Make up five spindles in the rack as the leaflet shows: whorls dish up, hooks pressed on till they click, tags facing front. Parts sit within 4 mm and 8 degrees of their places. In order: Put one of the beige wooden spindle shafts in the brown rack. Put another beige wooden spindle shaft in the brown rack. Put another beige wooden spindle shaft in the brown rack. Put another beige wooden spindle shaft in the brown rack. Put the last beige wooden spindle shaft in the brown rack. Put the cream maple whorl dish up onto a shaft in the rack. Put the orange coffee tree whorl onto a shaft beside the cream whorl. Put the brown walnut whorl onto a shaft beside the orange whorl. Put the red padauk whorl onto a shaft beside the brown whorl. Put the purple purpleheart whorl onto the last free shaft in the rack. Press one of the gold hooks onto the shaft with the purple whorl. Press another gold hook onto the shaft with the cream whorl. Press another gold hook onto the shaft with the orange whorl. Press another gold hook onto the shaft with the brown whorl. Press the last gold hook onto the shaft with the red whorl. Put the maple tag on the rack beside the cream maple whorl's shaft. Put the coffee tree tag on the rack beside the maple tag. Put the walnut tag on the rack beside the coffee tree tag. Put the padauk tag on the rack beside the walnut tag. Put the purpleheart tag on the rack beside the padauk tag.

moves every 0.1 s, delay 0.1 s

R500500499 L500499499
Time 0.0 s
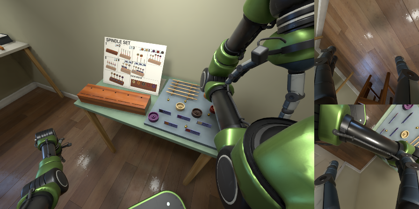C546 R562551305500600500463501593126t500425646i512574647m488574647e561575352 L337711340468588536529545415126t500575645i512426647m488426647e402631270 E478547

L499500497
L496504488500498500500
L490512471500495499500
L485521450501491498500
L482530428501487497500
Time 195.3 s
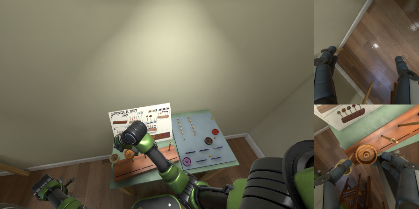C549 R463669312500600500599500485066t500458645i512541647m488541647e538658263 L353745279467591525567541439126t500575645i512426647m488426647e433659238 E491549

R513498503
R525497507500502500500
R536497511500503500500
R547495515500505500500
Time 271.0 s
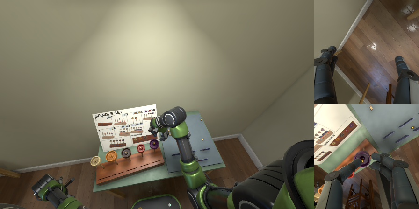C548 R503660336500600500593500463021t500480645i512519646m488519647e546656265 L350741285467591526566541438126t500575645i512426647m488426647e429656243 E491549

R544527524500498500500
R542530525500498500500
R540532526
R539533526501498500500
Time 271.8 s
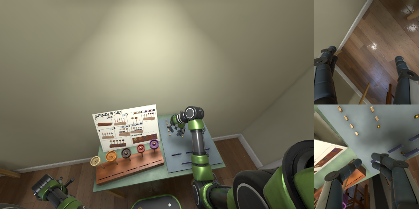C548 R531680353499600500594501467021t500480645i512519646m488519647e551656266 L350741285467591526566541438126t500575645i512426647m488426647e429656243 E491549

R533541521
R531542520501498499500
R529544518
R522543513501499500500
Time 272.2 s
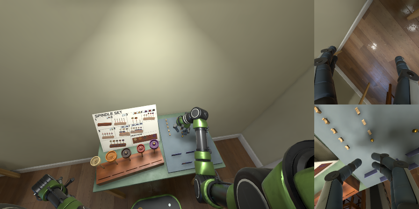C548 R542695361500600499595500469021t500480645i512519646m488519647e553655271 L349741285467591526566541438126t500575645i512426647m488426647e429656243 E491549

R514540507
R506531502
R502520500
R500510499
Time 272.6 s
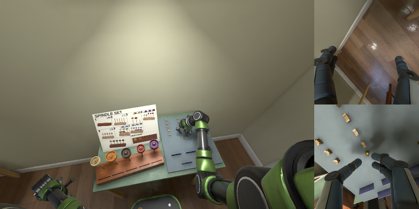C548 R548709364500600500595500470021t500480645i512519646m488519647e554654273 L349741284467591526566541438126t500575645i512426647m488426647e429656243 E491549

hold
hold
hold
hold
R500501501
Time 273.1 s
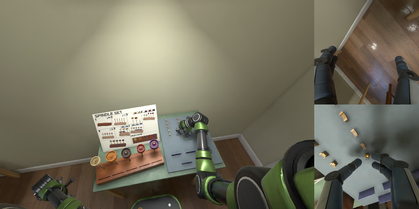C548 R548711364500600500595500470021t500480645i512519646m488519647e554654273 L350741285467591526566541438126t500575645i512426647m488426647e429656243 E491549

R499503503
R499505503
R500506502
R500507501
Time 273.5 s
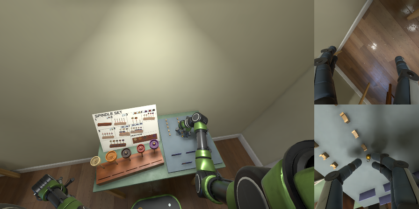C548 R548713365500600500595500470021t500480645i512519646m488519647e554654274 L350741285467591526566541438126t500575645i512426647m488426647e429656243 E491549

R500507500
R500506499
R500505499
R500505500
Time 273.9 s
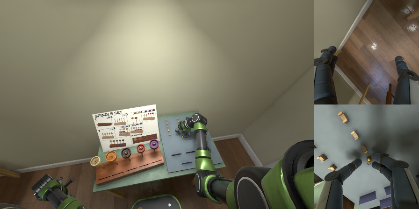C548 R548715365500600500595500470021t500480645i512519646m488519647e554654274 L349741285467591526566541438126t500575645i512426647m488426647e429656243 E491549

R500505500
hold
R501502499
R501502499
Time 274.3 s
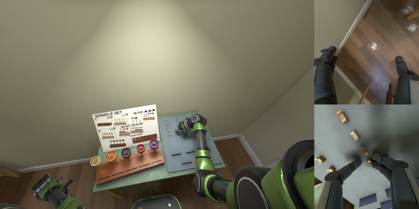C548 R548717366500600500595500470021t500480645i512519646m488519647e554654274 L350741285467591526566541438126t500575645i512426647m488426647e429656243 E491549

hold
hold
R500501499
hold
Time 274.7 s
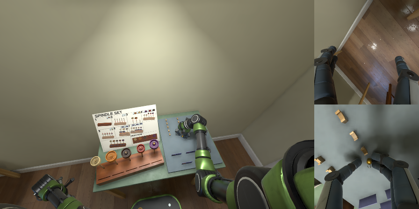C548 R548717366500600500595500470021t500480645i512519646m488519647e554654274 L350741285467591526566541438126t500575645i512426647m488426647e429656243 E491549

R500501499
R501499499
hold
Rt500499500
hold
R500500499
hold
Rt500503500i500497500m500496500
R501500498t500505500i500495500m500495500
R502500497m500495500
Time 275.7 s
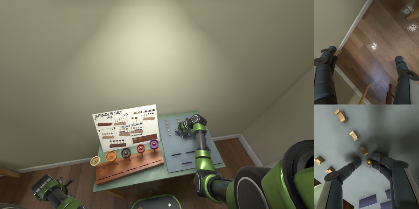C548 R548718366500600500595500470019t500481645i512518646m488517647e554654274 L349741285467591526566541438126t500575645i512426647m488426647e429656243 E491549

Rt500505500i500495500m500495500
Rt500505500i500495500m500495500
Ri500495500m500495500
R501500499t500505500i500495500m500495500
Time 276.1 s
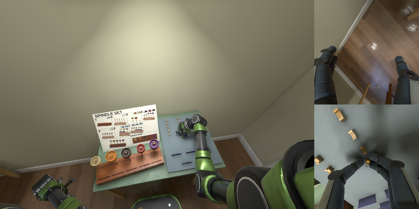C548 R548718365500600500595500470008t500487645i512512647m488512647e554654274 L350741285467591526566541438126t500575645i512426647m488426647e429656243 E491549

Rt500505500i500495500m500495500
Rt500500501i500495500m500494500
Rt500501499i500499499m500498499
Rt500503498i500498498m500497498
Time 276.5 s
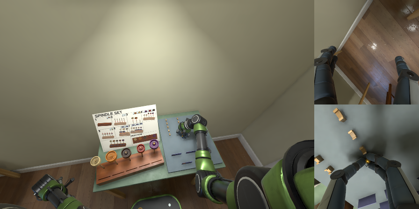C548 R548717365500600500595500470002t500489646i512508647m488508648e554654274 L350741285467591526566541438126t500575645i512426647m488426647e429656243 E491549

hold
Rt500505499i500497500m500496499
Ri500497500
hold
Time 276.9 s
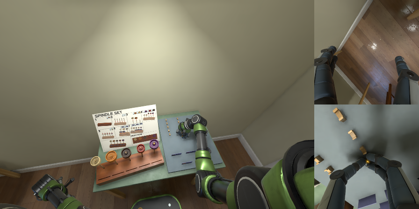C548 R548718365500600500595500470001t500490645i512508647m488507647e554654274 L350741285467591526566541438126t500575645i512426647m488426647e429656243 E491549

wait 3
R501499499
hold
R501497500
R500496500
hold
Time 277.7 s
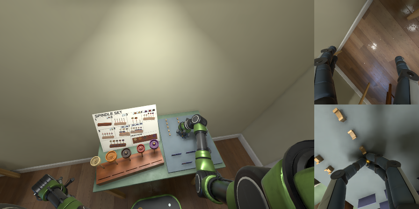C548 R548717365500600500595500470000t500490646i512508647m488507647e554654274 L350741285467591526566541438126t500575645i512426647m488426647e429656243 E491549

hold
hold
R500496499
R500492499
R500483498
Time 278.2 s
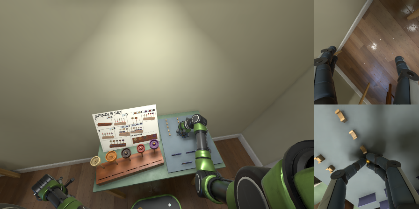C548 R548716365500600500595500470000t500490646i512508647m488507647e554654274 L350741285467591526566541438126t500575645i512426647m488426647e429656243 E491549

R498475497500499500500
R490468495
R481465493
R469465490500498500500
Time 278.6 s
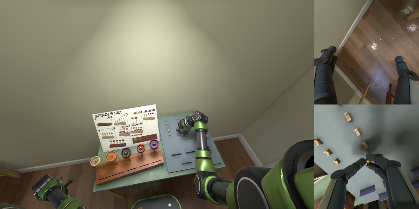C548 R546708364500600500595500470000t500490646i512508647m488507647e554654273 L349741284467591526566541438126t500575645i512426647m488426647e429656243 E491549

R462467488
R457468488500497500500
R456468488
R456469488500498500500
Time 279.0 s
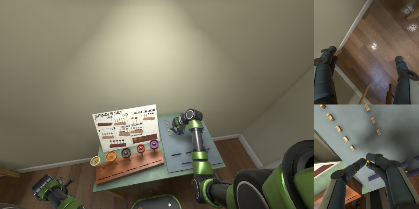C548 R533696361501600501596500473000t500490646i512508647m488507647e551655270 L350741285467591526566541438126t500575645i512426647m488426647e429656243 E491549

R456470487500498500500
R456470487500497500500
R455469486
R455469486500498501500
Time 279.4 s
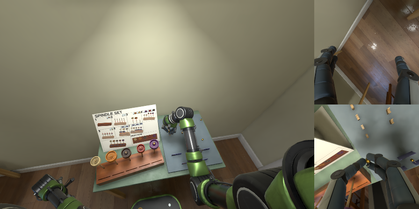C548 R518686357501600501597499475000t500490646i512508647m488507647e548655270 L350741285467591526566541438126t500575645i512426647m488426647e429656243 E491549

R456469485500498501500
R456469485500497501500
R456470485
R456474484500497500500
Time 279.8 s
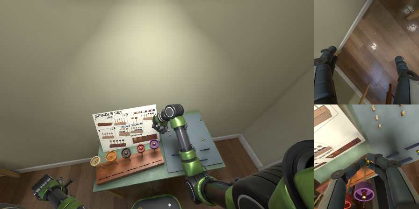C548 R502675352501600501598499478000t500490646i512508647m488507647e545654272 L350741285467591526566541438126t500575645i512426647m488426647e429656243 E491549

R456478483
R456482480500497500500
R456484479
R455488476500497501500
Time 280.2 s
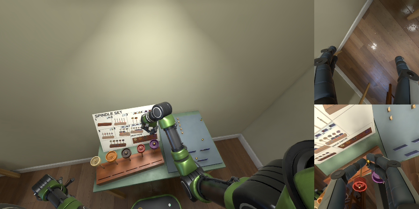C548 R487668347501600501598499481000t500490646i512508647m488507647e539653275 L350741285467591526566541438126t500575645i512426647m488426647e429656243 E491549

R455492474500497501500
R454494473500497500500
R454494472500497500500
R454494471500497500500
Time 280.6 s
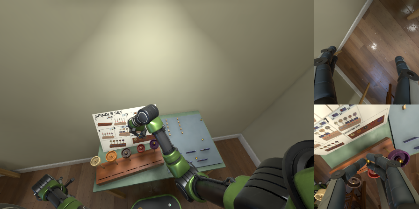C548 R471665339502600501599499484000t500490646i512508647m488507647e534652275 L350741285467591526566541438126t500575645i512426647m488426647e429656243 E491549

R455494470500496501500
R454495470
R454496470499497501500
R453497470499497500500
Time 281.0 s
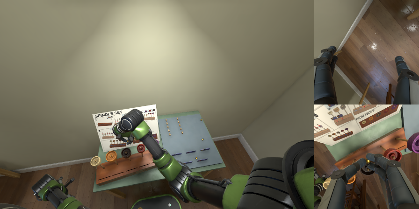C548 R454664329501600501599499488000t500490646i512508647m488507647e527651275 L350741285467591526566541438126t500575645i512426647m488426647e429656243 E491549

R454497471500496500500
R455499471500494501500
R457501471500493501500
R458504470499492501500
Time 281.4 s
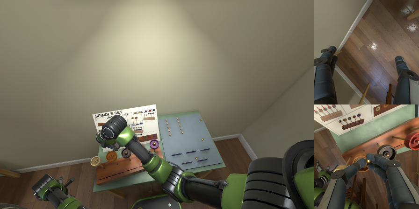C548 R438663320502600501600499493000t500490646i512508647m488507647e519648274 L350741285467591526566541438126t500575645i512426647m488426647e429656243 E491549

R460507470499491501500
R465508473499491502500
R473508477500492502500
R482505483500494501500
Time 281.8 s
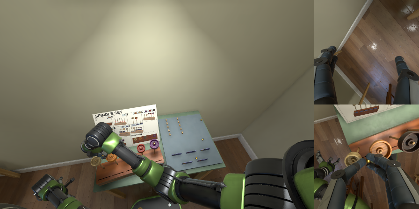C548 R424666310501600500600499504000t500490646i512508647m488507647e512645273 L350741285467591526566541438126t500575645i512426647m488426647e430656243 E491549

R489503488
R494500494
hold
R500499499500500501500
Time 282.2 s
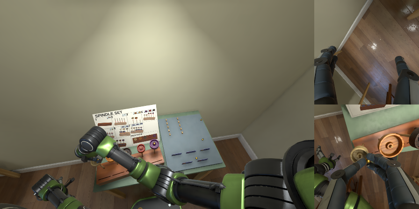C548 R420667307501600500600499508000t500490646i512508647m488507647e509644272 L350741285467591526566541438126t500575645i512426647m488426647e430656243 E491549

hold
hold
R499500499
R496501499
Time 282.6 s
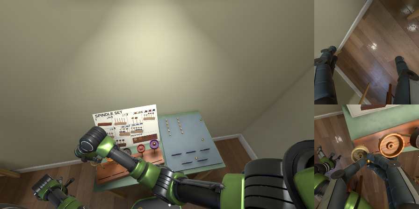C548 R420667307500600500600500508000t500490646i512508647m488507647e509644272 L350741285467591526566541438126t500575645i512426647m488426647e430656243 E491549

R491502499
R487503500
R489504500
R493505500
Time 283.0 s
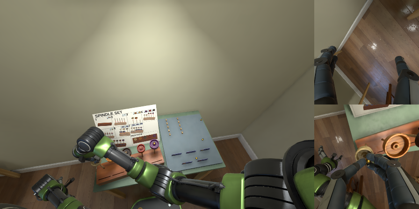C548 R416668307500600500600500508000t500490646i512508647m488507647e507643273 L350741285467591526566541438126t500575645i512426647m488426647e429656243 E491549

hold
hold
hold
hold
R501500498
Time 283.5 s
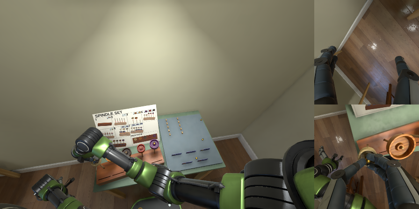C548 R415669307500600500600500508000t500490646i512508647m488507647e506642273 L350741285467591526566541438126t500575645i512426647m488426647e430656243 E491549

hold
R501501498
R501501499
R501502499
R501502500
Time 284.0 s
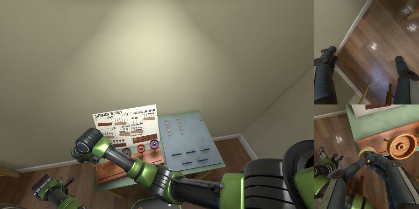C548 R415670307500600500600500508000t500490646i512508647m488507647e506642273 L350741285467591526566541438126t500575645i512426647m488426647e430656243 E491549

R501502500
hold
R501501499
R501502499
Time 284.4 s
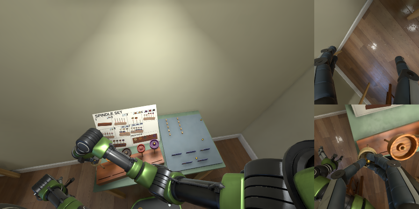C548 R415671307500600500600500508000t500490646i512508647m488507647e506642273 L350741285467591526566541438126t500575645i512426647m488426647e430656243 E491549

R501502499
R501502499
R501502499
hold
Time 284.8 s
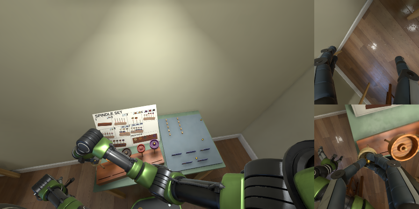C548 R414671307500600500600500508000t500490646i512508647m488507647e507643273 L350741285467591526566541438126t500575645i512426647m488426647e430656243 E491549

R501502499
R501499499
hold
hold
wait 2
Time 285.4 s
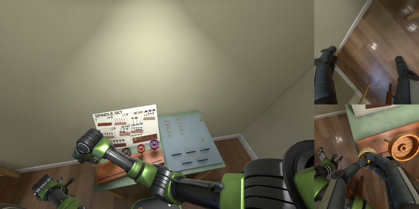C548 R414672307500600500600500508000t500490646i512508647m488507647e507643273 L350741285467591526566541438126t500575645i512426647m488426647e430656243 E491549

hold
R501498499
R501497499
R501496499
R501496499
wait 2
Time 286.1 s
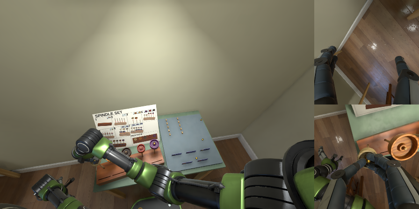C548 R414671307500600500600500508000t500490646i512508647m488507647e506643273 L350741285467591526566541438126t500575645i512426647m488426647e430656243 E491549

hold
R501500499
R501501499
hold
R502502499
hold
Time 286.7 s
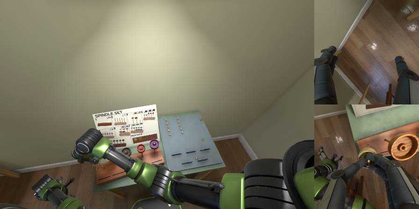C548 R414671307500600500600500508000t500490646i512508647m488507647e506642273 L350741285467591526566541438126t500575645i512426647m488426647e430656243 E491549

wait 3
Ri500498499m500498499
Rt500500499i500501499m500501499
Rt500497500i500504500m500504500
Rt500496500i500504500m500505500
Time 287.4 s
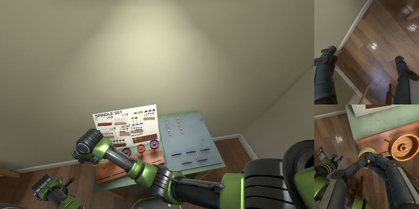C548 R414672307500600500600500508000t500490646i512508647m488507647e507643273 L350741285467591526566541438126t500575645i512426647m488426647e430656243 E491549

Rt500496500i500504500m500505500
Ri500504500m500505500
Rt500496501i500504500
Rt500495502m500504501
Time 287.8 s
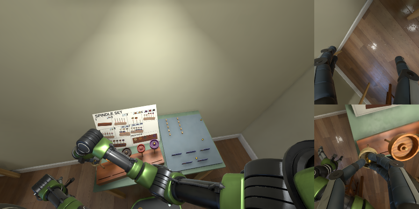C548 R414671307500600500600500508005t500489644i512511646m488511646e507643273 L350741285467591526566541438126t500575645i512426647m488426647e430656243 E491549

Ri500504501m500504501
hold
R501499500t500496501
R501497500
R501494499t500496501
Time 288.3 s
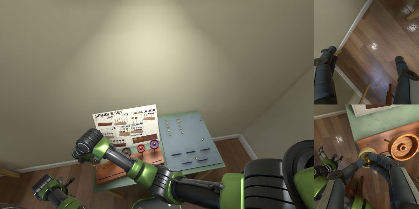C548 R414671307500600500600500508008t500487645i512512646m488513646e506643273 L350741285467591526566541438126t500575645i512426647m488426647e429656243 E491549

R501491499m500502501
R501491499t500503499i500499500m500499500
Rt500505498i500497499m500497499
Rt500501500i500499500m500499500
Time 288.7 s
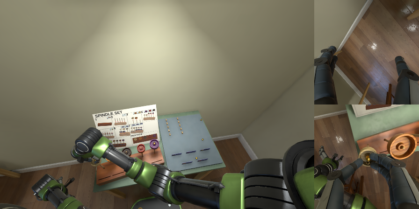C548 R414669307500600500600500508013t500484646i512515647m488515647e506642273 L350741285467591526566541438126t500575645i512426647m488426647e430656243 E491549

R502499499t500503499i500498499m500497499
hold
Rt500499500i500499500m500499500
Rt500498501i500500501
